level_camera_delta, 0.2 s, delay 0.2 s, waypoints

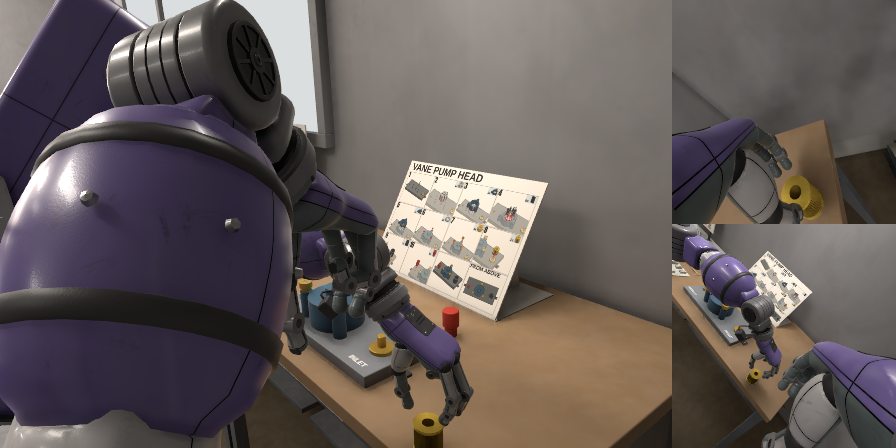R -24 195 372, 0 100 0, 59 0 81, 52, tips 15 13 124, 23 80 125, 6 81 125, -10 40 66. L 93 445 572, 0 100 1, -85 0 53, 39, tips 15 -20 124, 24 -74 125, 6 -74 126, -10 -40 66. Base. Camera 517, -2 30 95, 100 7 0

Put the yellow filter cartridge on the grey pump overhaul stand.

R500501500500500500501t499498500i500500500r500500500 L500503500500500500501t500501500m500500500r500499499 B500500500
